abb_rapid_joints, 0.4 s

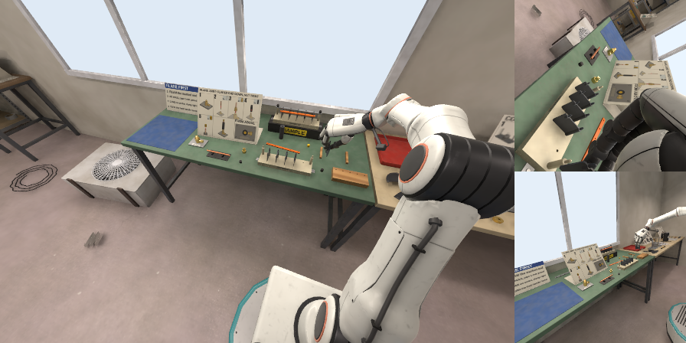R joints 7 28 81 26 78 -146, 726 75 195, 36 6 -93, -3 100 5, 0, tips 21 57 176, 34 75 178, 8 76 178, -14 60 79, -31 59 72. Torso joints 434. Base. Head 20 48. Camera 16 183 718, 63 23 -75, 34 -94 0
MoveAbsJ [7.1,28.0,81.1,25.9,77.7,-145.9], vmax, fine, tool0;
g_MoveTo 0.0;
Set_thumb [20.9,56.5,176.3];
Set_index [33.5,74.8,177.8];
Set_middle [8.5,76.2,177.8];
Set_ring [-14.0,60.3,79.3];
Set_little [-30.9,59.3,72.0];
Set_torso [433.6];
Set_base [0.0,0.0,0.0];
Set_head [19.9,48.1];

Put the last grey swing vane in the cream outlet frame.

MoveAbsJ [0.0,28.2,85.3,32.6,68.8,-141.9], vmax, fine, tool0;
Set_thumb [22.3,70.5,171.9];
Set_index [31.7,67.3,175.0];
Set_middle [8.8,69.5,175.0];
Set_ring [-14.3,60.7,79.0];
Set_little [-30.3,59.3,72.0];
Set_base [-0.1,0.0,0.0];
Set_head [19.7,48.1];
